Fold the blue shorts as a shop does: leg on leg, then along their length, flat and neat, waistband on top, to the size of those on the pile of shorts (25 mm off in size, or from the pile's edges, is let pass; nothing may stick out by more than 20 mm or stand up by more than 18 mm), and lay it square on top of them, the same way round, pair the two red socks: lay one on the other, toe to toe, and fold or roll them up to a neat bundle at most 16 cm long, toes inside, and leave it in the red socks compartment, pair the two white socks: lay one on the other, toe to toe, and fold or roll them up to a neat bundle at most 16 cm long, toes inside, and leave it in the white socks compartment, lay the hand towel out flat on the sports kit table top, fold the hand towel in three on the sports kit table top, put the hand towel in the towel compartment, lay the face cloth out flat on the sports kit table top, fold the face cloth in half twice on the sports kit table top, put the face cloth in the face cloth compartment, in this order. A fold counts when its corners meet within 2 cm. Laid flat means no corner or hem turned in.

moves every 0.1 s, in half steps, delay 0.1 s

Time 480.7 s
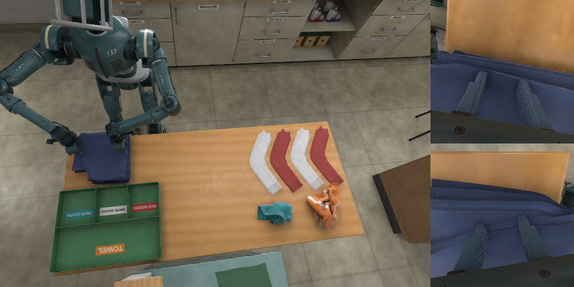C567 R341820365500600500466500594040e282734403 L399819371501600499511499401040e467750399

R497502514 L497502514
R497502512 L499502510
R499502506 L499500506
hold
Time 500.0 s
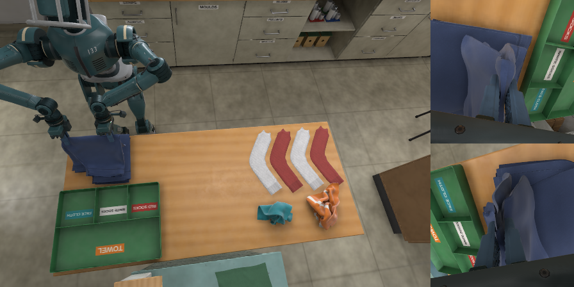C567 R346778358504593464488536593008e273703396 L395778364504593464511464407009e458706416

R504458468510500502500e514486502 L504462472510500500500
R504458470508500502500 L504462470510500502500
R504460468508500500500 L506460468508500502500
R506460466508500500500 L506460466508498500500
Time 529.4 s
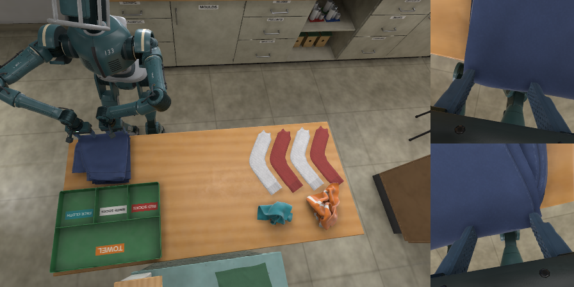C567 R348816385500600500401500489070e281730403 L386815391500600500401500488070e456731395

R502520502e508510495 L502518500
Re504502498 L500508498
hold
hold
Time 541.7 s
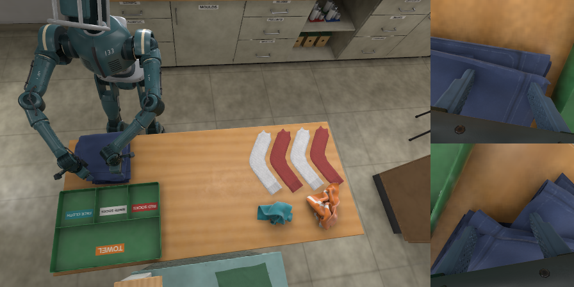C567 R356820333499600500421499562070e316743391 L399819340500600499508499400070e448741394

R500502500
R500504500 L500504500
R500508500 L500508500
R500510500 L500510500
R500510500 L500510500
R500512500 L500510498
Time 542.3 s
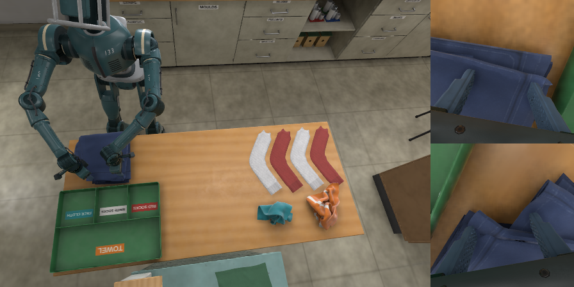C567 R356821332499600500421499562070e316743391 L399820341500600499508499400070e448741394

L500512498
R500512500
hold
hold
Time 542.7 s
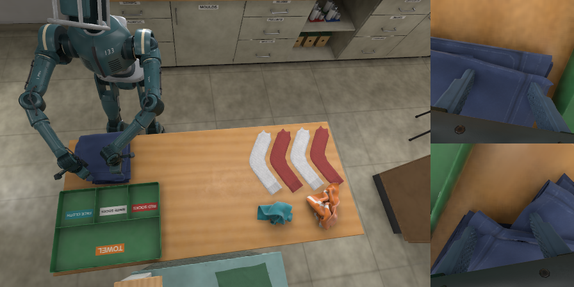C567 R356821332500600500421500562069e316743391 L399820341500600499508499400070e448742394

hold
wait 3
R498514502 L502512498
hold
L500514500
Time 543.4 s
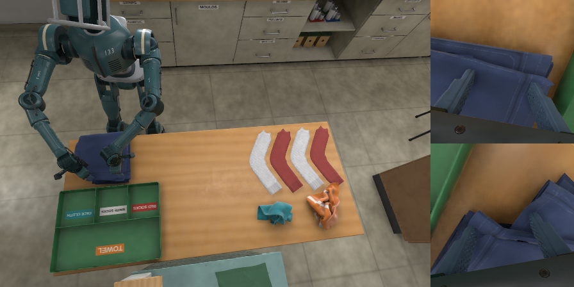C567 R356821333500600500421500562070e315743391 L399820341500600500508500400070e447742394

R500514500
L502514498
hold
hold
R500496502502500502476 L502496500
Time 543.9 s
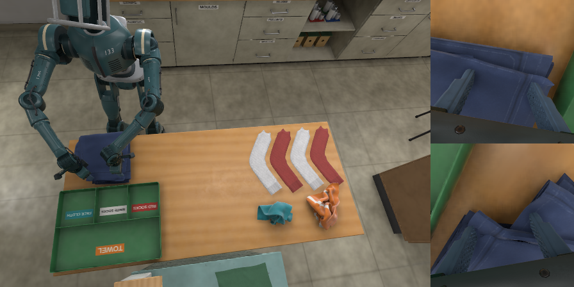C567 R356821332500600500421500562069e316743391 L399820341500600500508500400070e447742394

R500478500 L504478502
R502464498 L505462506
R506456499500498502500 L503454512
R512468499500486500500 L500466522
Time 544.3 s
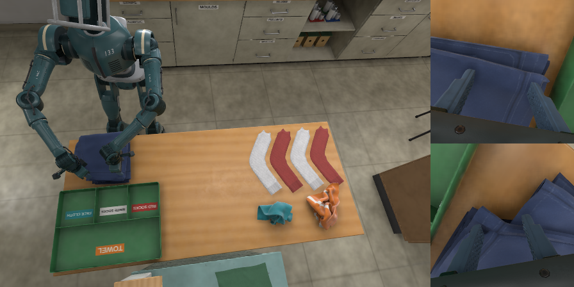C567 R356816332499600500421499561047e315741391 L400815341500600499508499400070e450739394

R518482496502474500500 L497482532
R523492494502468500500 L499492546
R527496493502466500500 L500494560
R529498493500464498500 L498496564
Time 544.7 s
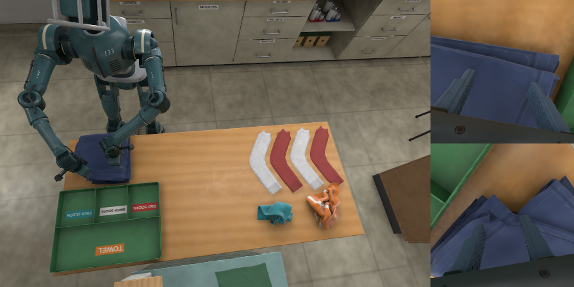C567 R360812332499600501411499545045e318739391 L400811350500600499508499400070e455734395

R525498489500466500500 L492498563
R521500488504468502500 L490504561
R521502488506470503500 L490508557
R522508496508470503500 L498510544494506497500
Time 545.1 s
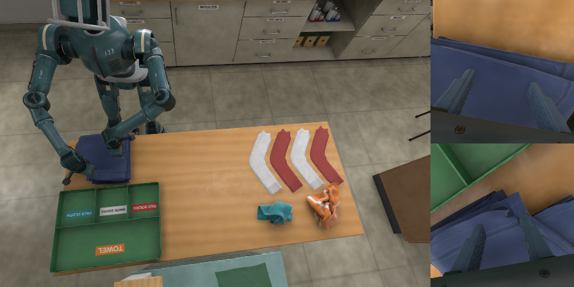C567 R365812329501600499402501518045e322740391 L399811362499600501511502401070e462733397

R520512494504468502500 L500510538
R514516495502466502500 L499512532
R512520495500470502500 L500516524
R508528495500482500500 L502524516e498506498
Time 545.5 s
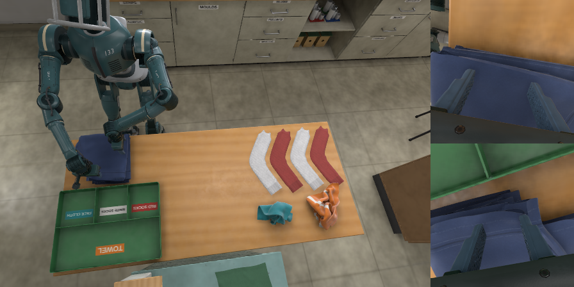C567 R369815329499600502400500493045e334744392 L399813370500600499509499400070e464732397

R506536495 L501530510e496506496
R502536498e554532521 L498530504e494512497
R500532502e527522513 L498528500
R498518502 L500516500
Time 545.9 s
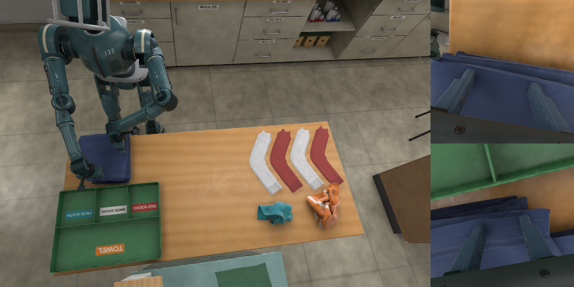C567 R370821328500600502401500488046e345750396 L399819372500600499509499400070e464734397

R498518502500500500497
R500518502502500500496
hold
hold
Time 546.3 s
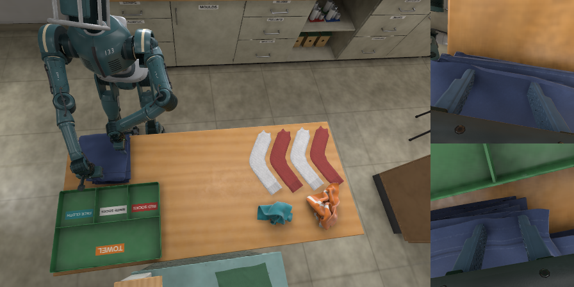C567 R370821328499600501401500488042e346750396 L399820372500600499509499400070e463735397

hold
R500516502
R500514502 L500508498
R500514502502500500503 L500510498
hold
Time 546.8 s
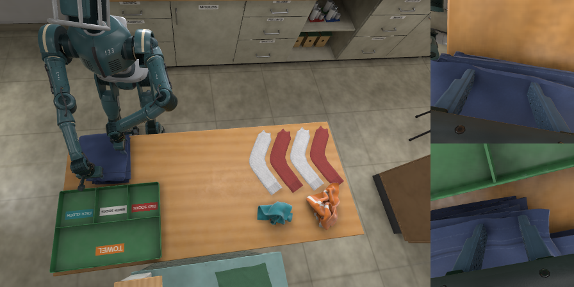C567 R370821328499600501401500488043e346750396 L399820372500600499509499400070e463735397

L502510500
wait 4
L502512498
R498512502
hold
R500514502
R500514502500500500500 L502510500
hold
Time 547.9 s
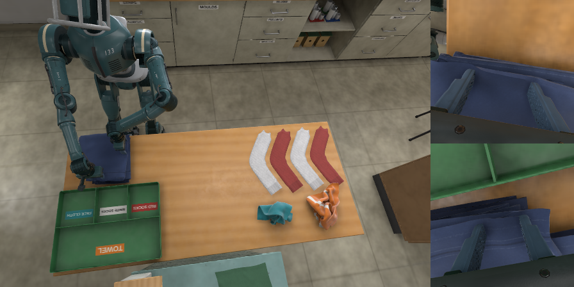C567 R370821328499600501401500488045e346750396 L399820372500600499509499400070e463735397

R498514502
hold
hold
hold
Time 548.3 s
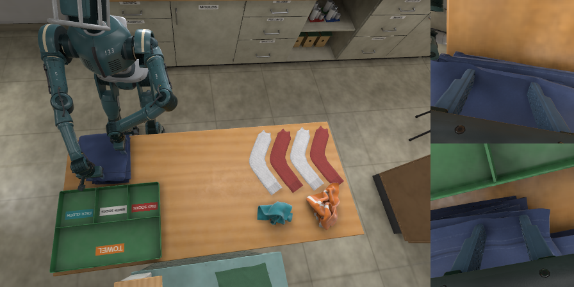C567 R370821328499600501401499488045e343749395 L399820372500600499509499400070e463735397

R498502502 L500496500
R496488502 L500480502
R494474501 L502462500
R492460501500502500500 L504446500
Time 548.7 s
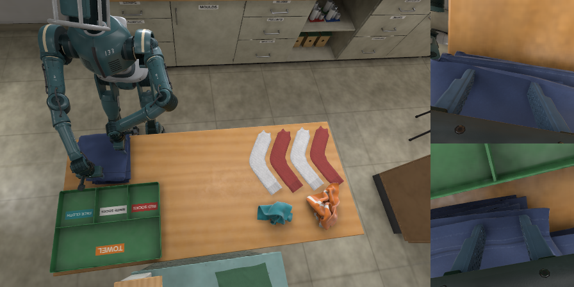C567 R370821329499600501401499488045e339747394 L399819372500600499509499400070e464734397

R490456501500512500500 L508444499
R484462504500522498500 L510446497
R480466504500528498500 L515450490
R476468502500530498500 L521454488
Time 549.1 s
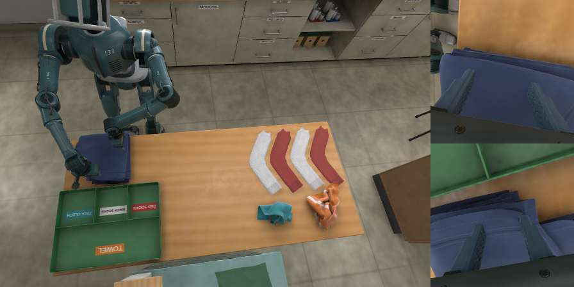C567 R368812329500600501400500496045e331741391 L400807371500600499509499400070e467728399

R478476502500524500500 L521464486
R482484502500516500500 L517478488
R490492501 L509490493
hold
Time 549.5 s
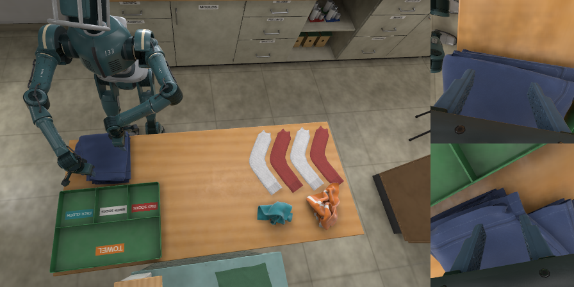C567 R364807329500600500401500513045e324736391 L404799369500600499509499400070e470725401

R500502500502500500500
R500502500
R500502502500500500500
hold
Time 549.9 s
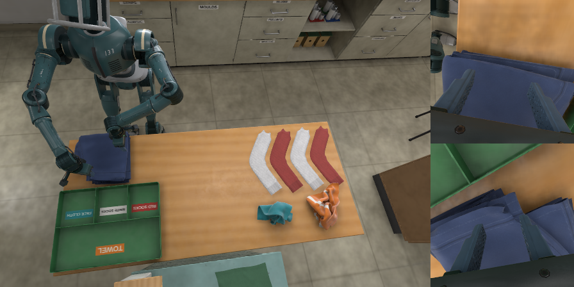C567 R363806329500600501401500514045e324736391 L405799368500600499509499400070e470724401

R500500500
R502498500500502500500
R507492511500506500500 L512496499
R513484525500512500500 L524490496
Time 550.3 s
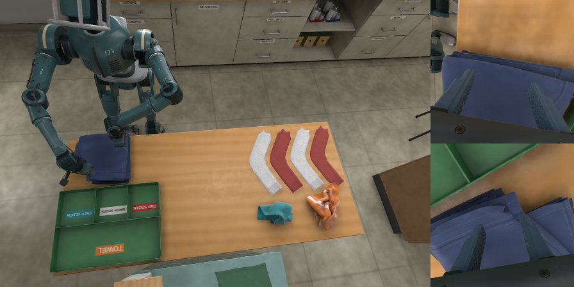C567 R363806329500600501401500514045e323736391 L405799368500600499509499400070e470724401

R517476534500518500500 L537486490
R524472540500520500500 L543484488
R524472544500522500500 L547480487e532486521
R522474542500522500500 L545480489e528486519
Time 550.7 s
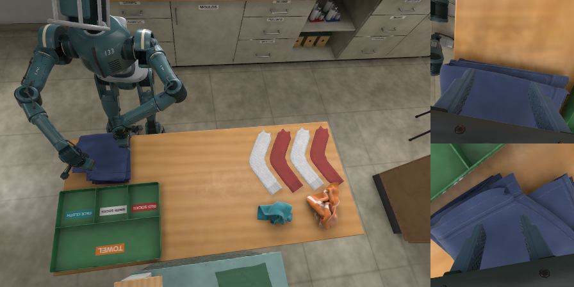C567 R367802336500600500403500526045e319730391 L412796367500600500509500400070e475724404

R517478532500518500500 L535484492
R514486523500512500500 L523490494
R509494511502506500500 L512494495
R502498504
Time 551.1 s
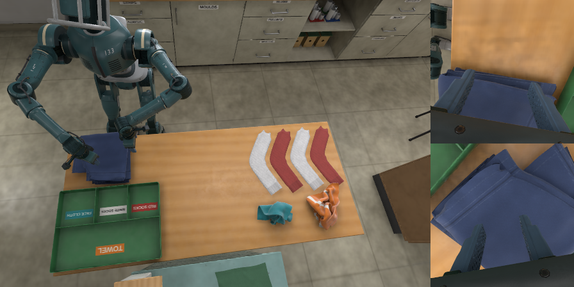C567 R371797343500600500408500538045e316725391 L419793365500600500509500400070e480722407

L500500500
R500500500500500500500
hold
B501501500
B501504501
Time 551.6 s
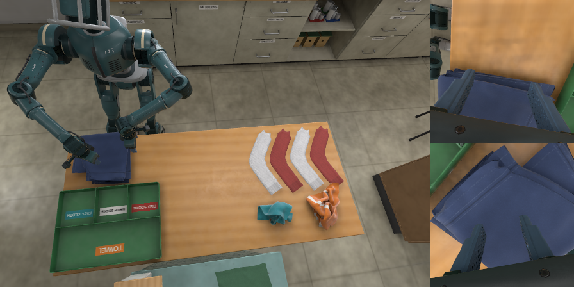C567 R371797343500600501408500539045e316725391 L420792365500600499509499400070e480722407

B501507502
B501510503
B502513503
B502515504
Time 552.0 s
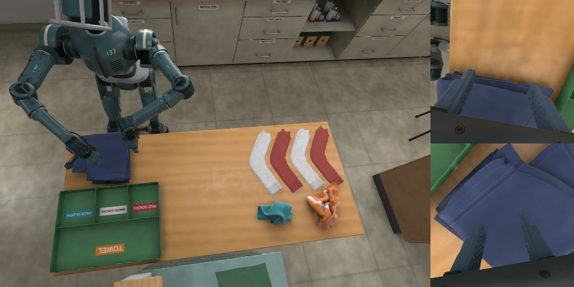C567 R375797343500600500408500539045e319725391 L423792365500600499509499400070e483722407

B503518505
B503521506
B503523506
B503525507
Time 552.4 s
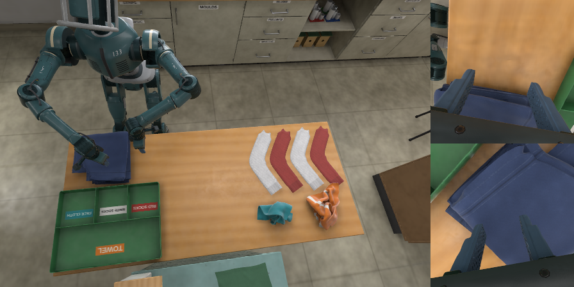C567 R384797342500600500407500537045e328725389 L432792364500600499511499401070e492722408

B504527507
B504530508
B504531509
B504533509
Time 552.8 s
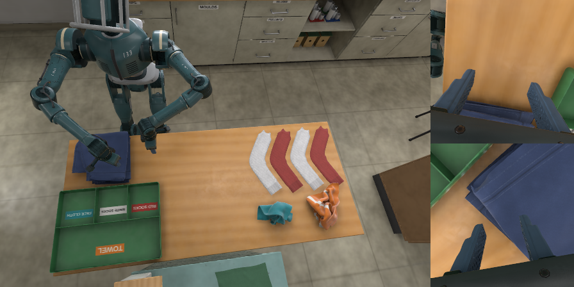C567 R399797341500600501406500535045e341725387 L446793364500600500513499401070e505722409

B505535509
B505536510
B505537511
B505538511
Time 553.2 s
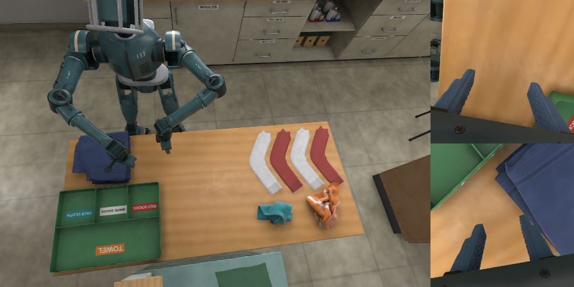C567 R417797340500600501406500533045e359725384 L464793364500600500516499401070e522722411

B505540510
B506540510
B506541511
B506541512
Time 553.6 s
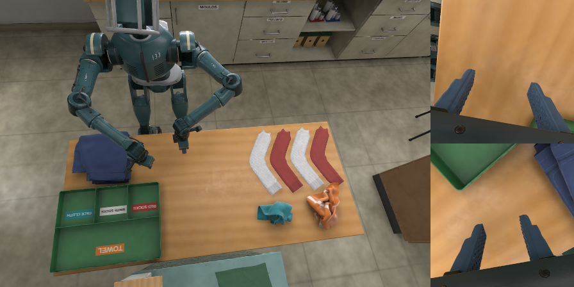C567 R438797339500600501405500530045e379725381 L484792365500600499519499402070e541722413

B505541511
B505541511
B505540511
B505540511
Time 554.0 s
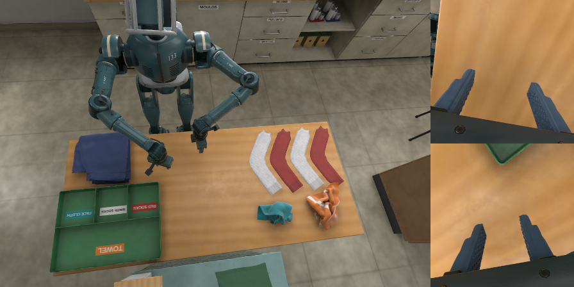C567 R458797339500600501404500527045e400725379 L503793366500600500522499402070e560722417

B505539511
B505539510
B505537510
B505536510
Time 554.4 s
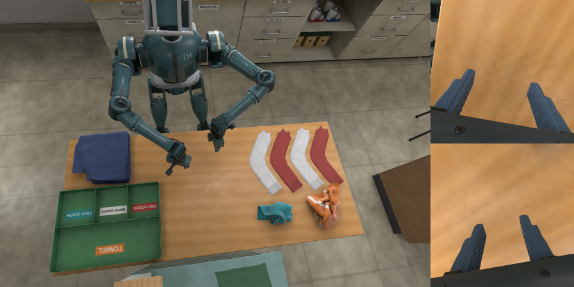C567 R482797340500600501403500523045e419725378 L526793369500600500525499403070e579722421

B505534509
B505532509
B504531508
B504529508
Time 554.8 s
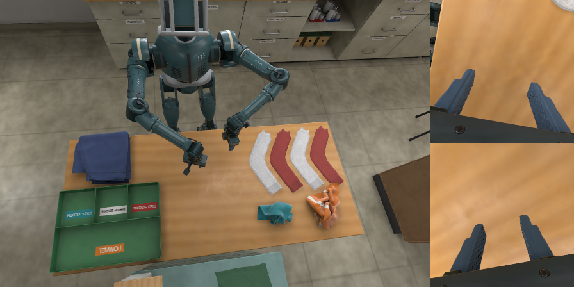C567 R501797341500600501402500521045e437725378 L544792371500600500528499404070e595722425

B504527507
B503524507
B503522506
B503520505
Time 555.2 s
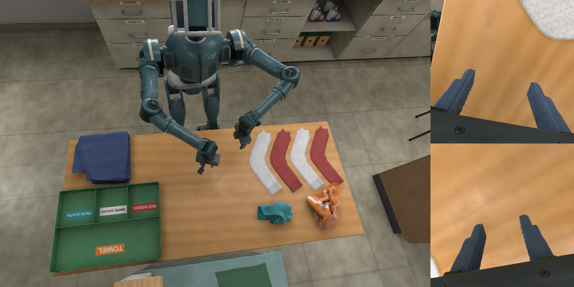C567 R515797343500600501402500519045e451725378 L558793374500600500530500405070e608722428

B502517505
B502514504
B502511503
B501509502
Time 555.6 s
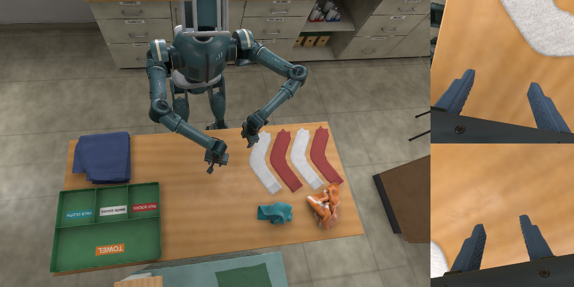C567 R525797344500600501401500517045e460725378 L567793375500600500531500405070e616722430

B501506502
hold
B501502501
B503506503
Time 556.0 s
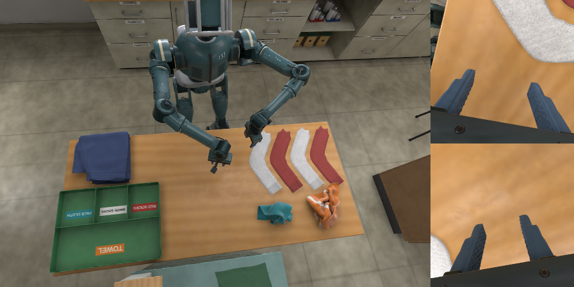C567 R528797344500600500401500517045e463725378 L570793376500600499532499405070e619722431

B507512507
B511517511
B514522514
B517527517
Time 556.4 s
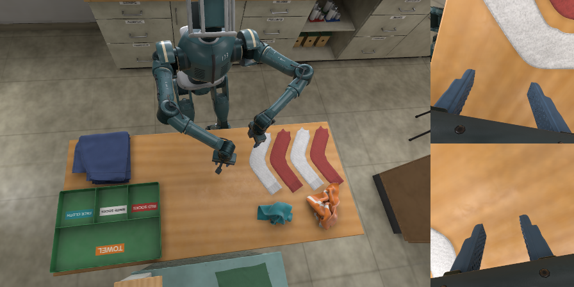C567 R533797343500600500401500515045e470725376 L575792376500600499533499406070e625722432

B519531520
B521535522
B522536522
B523537523
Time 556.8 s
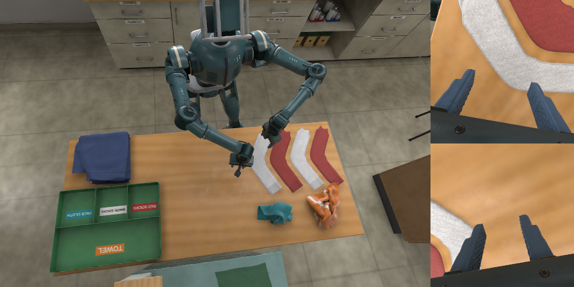C567 R558797341500600501400500509045e490725370 L597792376500600500539499408070e642722435

B523537524
B522536523
B521535522
B520533520
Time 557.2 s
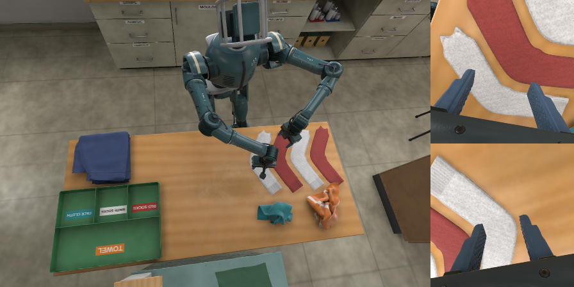C567 R585797339500600501400500502045e516725364 L622793377500600500545500411070e663722439

B518529518
B515525516
B512520514
B510515510
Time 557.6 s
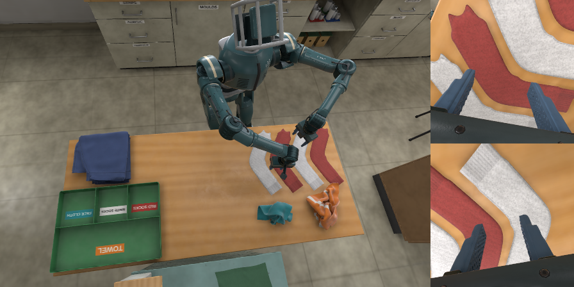C567 R607797340500600501400500497045e537725360 L642793380500600500550500413070e679722444

B506510506
hold
hold
B501500501
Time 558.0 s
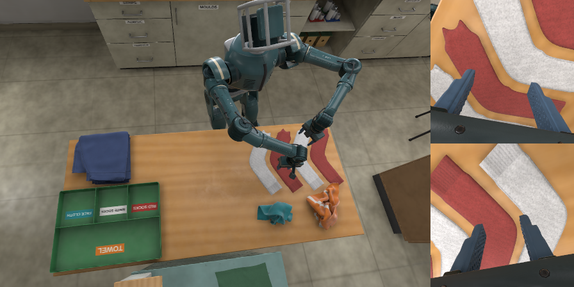C567 R615797341500600501400500495045e544725360 L649793381500600500552500414070e685722446

B502502501
B503503502
B502504502
B503505503
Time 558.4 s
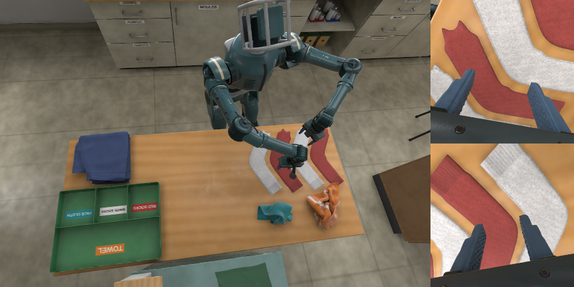C567 R616797340500600501400500494045e545725359 L650793381500600500552500415070e686722446

B503505503
B504506504
B504506504
B504507504
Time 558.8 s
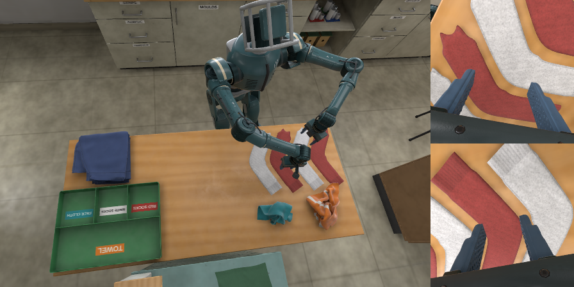C567 R620797341500600501400500493045e549725359 L653793382500600500553500415070e688722447

B505507505
B505508505
B505508505
B505509505
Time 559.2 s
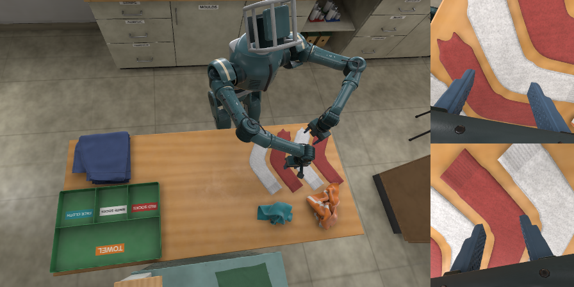C567 R625797341500600501400500492045e554725358 L658792383500600500554499416070e692722448

B506509506
B506509506
B506509506
L500500500 B506510506
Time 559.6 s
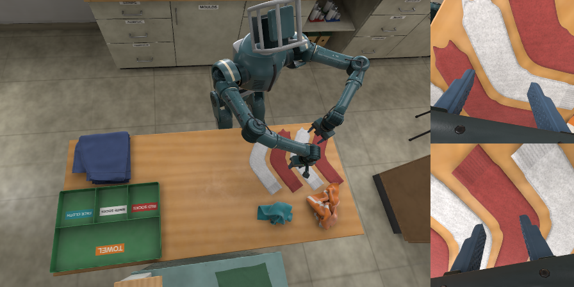C567 R632797342500600501400500490045e560725358 L664793384500600500555500417070e697722450

B506510506
B506509506
B506509506
B505509506
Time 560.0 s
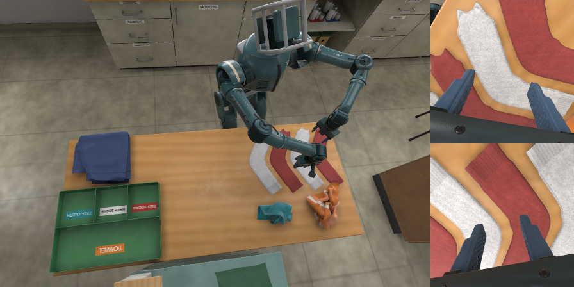C567 R638797343500600501401500489045e567725357 L670793385500600500557499418070e702722452

B505509505
B505508505
B505507505
B505507505
